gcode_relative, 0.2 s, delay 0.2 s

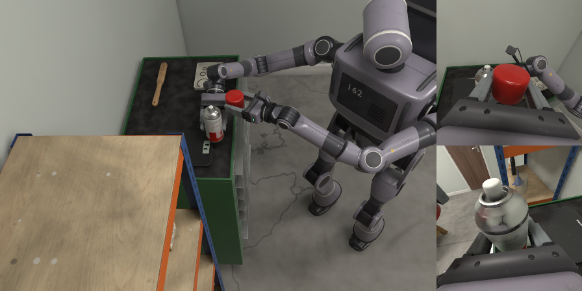R 579 -325 113, 66 61 -45, 68 -74 0, 69. L 499 -291 212, 27 -95 -13, -96 -27 -1, 64. Camera 1089 456 1211, -34 -51 -79, -75 65 -10

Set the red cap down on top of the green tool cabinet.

T1 G91 G1 X36.9 Y-24.1 Z-1.1 A0.1 B-0.5 C-5.9 S59.0
T2 G91 G1 X0.6 Y-0.9 Z-35.8 A0.0 B0.0 C0.0 S54.3
